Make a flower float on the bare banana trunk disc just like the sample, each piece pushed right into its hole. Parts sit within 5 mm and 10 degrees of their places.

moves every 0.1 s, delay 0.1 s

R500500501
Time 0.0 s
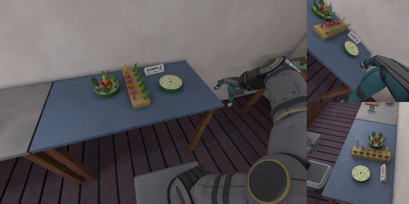C548 R575599350500600501477499597081t513490603i518589604m503589605e547552257

R500497501
R500490501e500491500
R500481501e500482500
R500472501e500474500
R500468501e500472500
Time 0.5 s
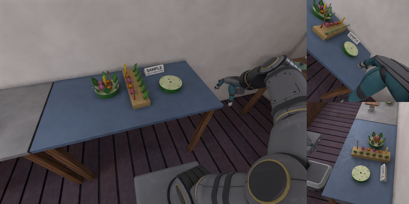C548 R570600347500600501476499597081t513490603i518589604m503589605e542552254

R500469501e500472500
R500473501e500472500
R500482501e500475500
hold
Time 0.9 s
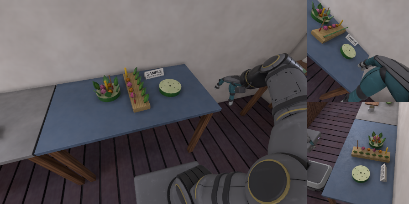C547 R572595349500600501477499597081t513490603i518589604m503589605e544547256

hold
hold
R500499501
hold
hold
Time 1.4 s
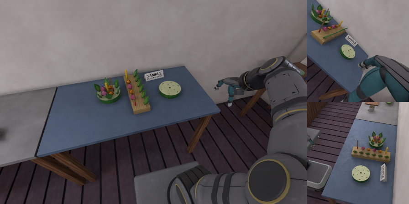C548 R576596346500600501477499597081t513490603i518589604m503589605e547549254

hold
B505500501
B516500503
B528500505
B540499506
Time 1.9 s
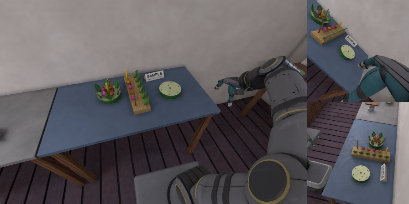C547 R574596349500600501477499597081t513490603i518589604m503589605e545548259

B550499508
B558500509
B563500511
B567500511
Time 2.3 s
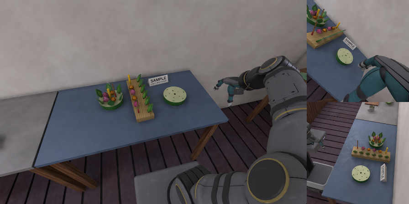C547 R569594355500600501477499597081t513490603i518589604m503589605e540546266

B569499511
B567499511
B563500511
B557500510
